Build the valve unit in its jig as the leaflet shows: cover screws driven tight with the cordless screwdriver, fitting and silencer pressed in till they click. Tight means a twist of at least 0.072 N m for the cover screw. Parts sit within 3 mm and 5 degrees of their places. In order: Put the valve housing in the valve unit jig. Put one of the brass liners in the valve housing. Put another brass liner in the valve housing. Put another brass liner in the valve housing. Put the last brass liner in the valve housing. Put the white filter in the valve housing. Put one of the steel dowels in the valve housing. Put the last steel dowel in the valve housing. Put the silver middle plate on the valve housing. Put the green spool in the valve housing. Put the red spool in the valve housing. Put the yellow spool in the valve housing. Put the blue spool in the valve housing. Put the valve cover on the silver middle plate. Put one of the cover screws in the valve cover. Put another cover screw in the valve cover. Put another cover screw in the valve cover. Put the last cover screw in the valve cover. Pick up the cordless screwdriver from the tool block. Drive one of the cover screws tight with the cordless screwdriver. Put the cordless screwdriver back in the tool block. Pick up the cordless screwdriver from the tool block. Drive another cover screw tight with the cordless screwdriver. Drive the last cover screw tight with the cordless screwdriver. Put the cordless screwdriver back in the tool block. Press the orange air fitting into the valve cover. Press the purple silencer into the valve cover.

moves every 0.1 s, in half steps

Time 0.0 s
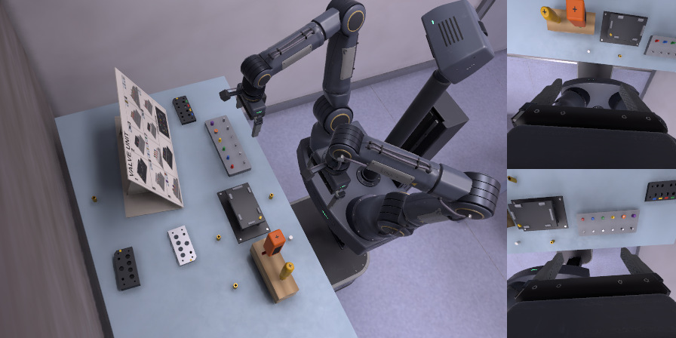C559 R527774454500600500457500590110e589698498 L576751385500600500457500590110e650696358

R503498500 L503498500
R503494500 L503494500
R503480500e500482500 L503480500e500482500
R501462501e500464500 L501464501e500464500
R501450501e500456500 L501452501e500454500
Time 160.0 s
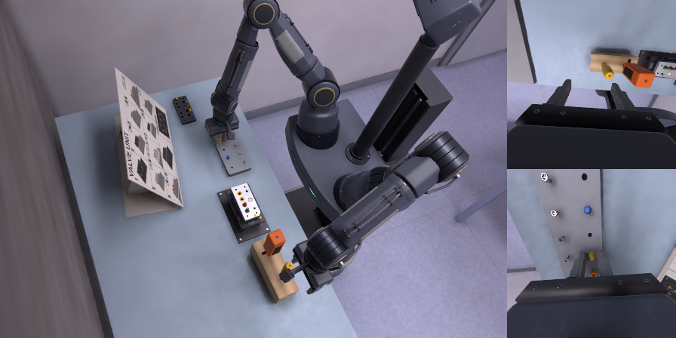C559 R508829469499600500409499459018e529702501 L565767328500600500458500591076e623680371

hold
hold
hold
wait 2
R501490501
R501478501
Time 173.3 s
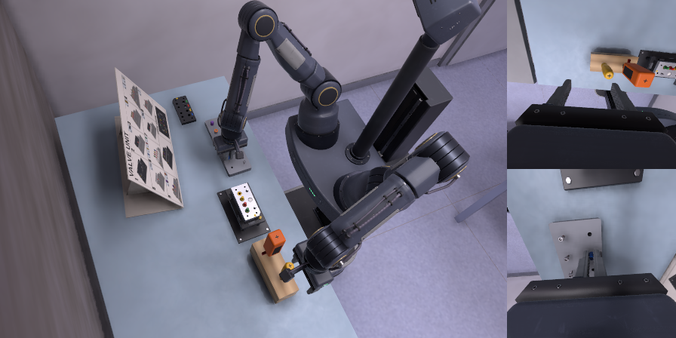C559 R516828451500600500409500459007e527702488 L565767328500600500458500591076e624680371

R501460501
R504444498
R506430484
R507428466
R509436443
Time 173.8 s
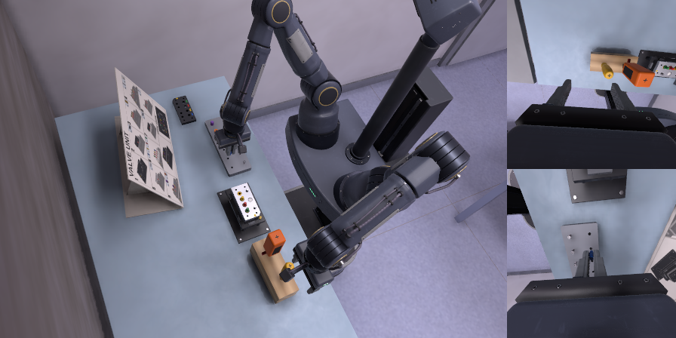C559 R517812446500600500409500459007e536695493 L565767328500600500458500591076e624680371

R511448429
R515456424
R516460423
R519468420
R521476417
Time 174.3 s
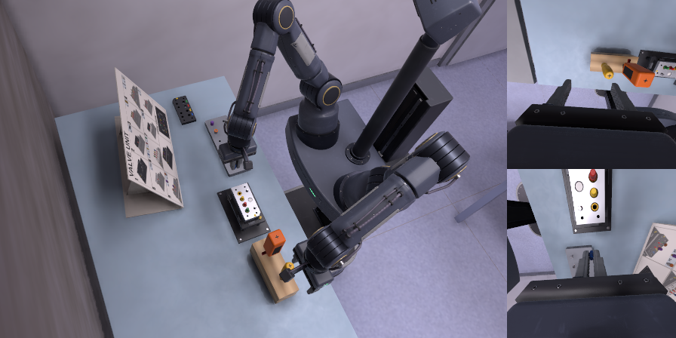C559 R521802425500600500409500459007e537694485 L565767328500600500458500591076e624680371

R526486415e485514446
R527494417e484518440
R522512434e484520443
R516526455e486520453
R509528478e489516468
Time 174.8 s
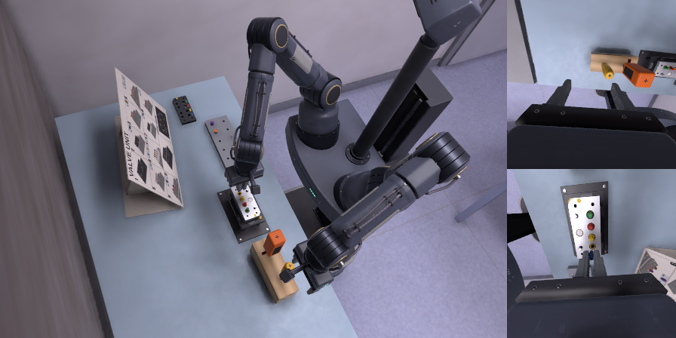C559 R526804407500600500409500459007e533698470 L565767328500600500458500591076e624680371

R505522494e492512485
R503512500
hold
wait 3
R500500503
R499500501
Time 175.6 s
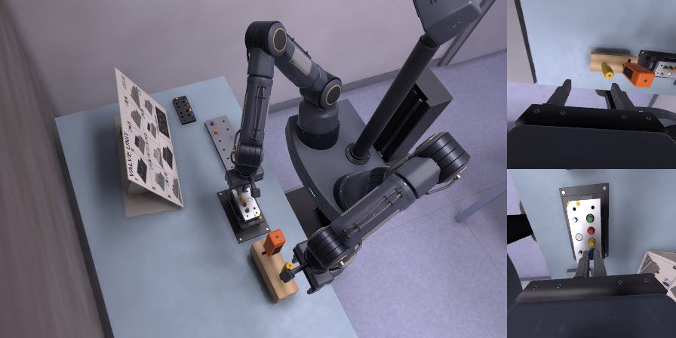C559 R526807407500600500409500459007e532699468 L565767328500600500458500591076e624680371

R497502500
hold
R499502501
R501504501
R501504501
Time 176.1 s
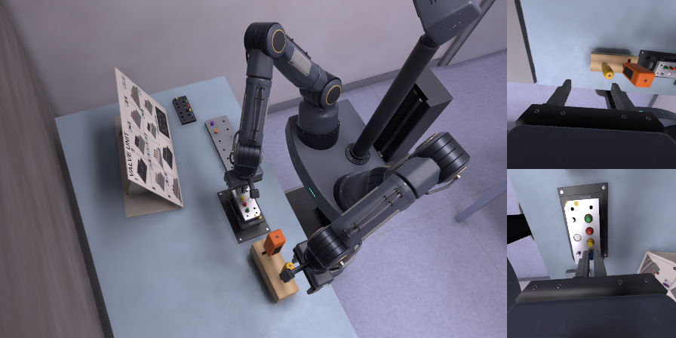C559 R526808406500600500409500459007e532700468 L565767328500600500458500591076e624680371

R501504501
R501504501
hold
R501502501
R501502501
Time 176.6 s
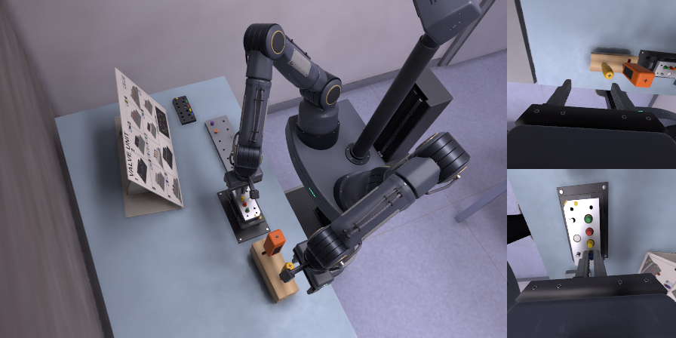C559 R526809406500600500409500459007e531700467 L565767328500600500458500591076e624680371

R501504501
R501504501
R501504501
R501504501
R501504501
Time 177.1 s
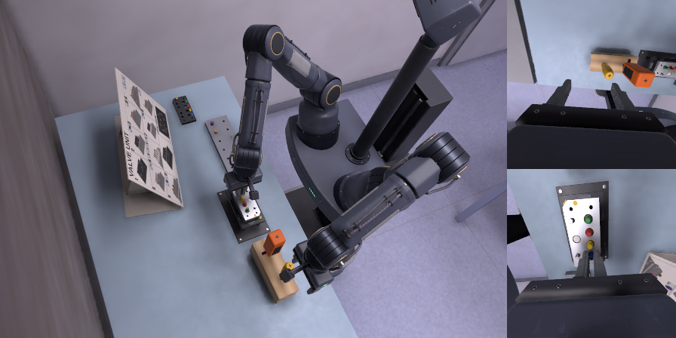C559 R526810406500600500409500459007e531701466 L565767328500600500458500591076e624680371

R501504501
R501504501
R501504501
hold
R501504501
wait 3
R501498501 L501498501
hold
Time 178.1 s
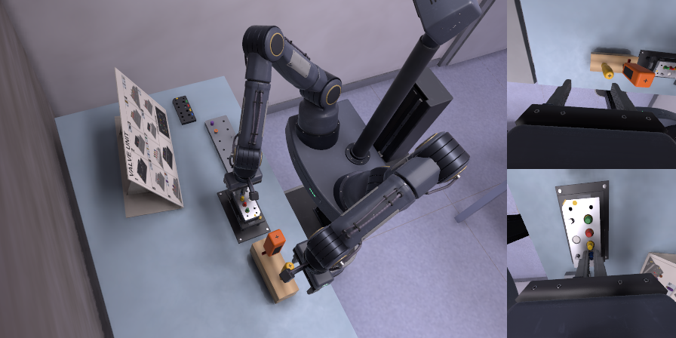C559 R526811406500600500409500459007e531701466 L565767328500600500458500591076e624680371

hold
R501500501
R501500501500500500514
R501500501500500500508
hold
hold
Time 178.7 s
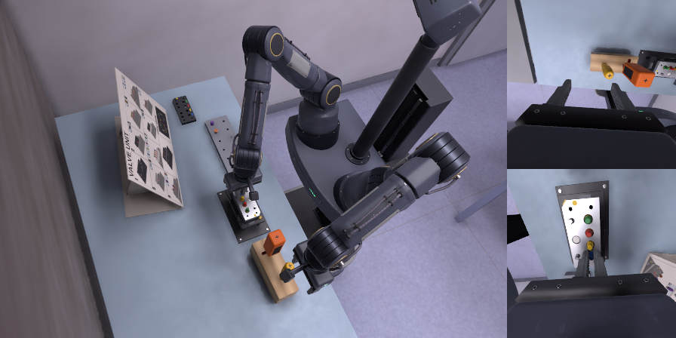C559 R526811406500600500409500459015e531701466 L565767328500600500458500591076e624680371

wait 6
R500496503
hold
hold
hold
R503492503
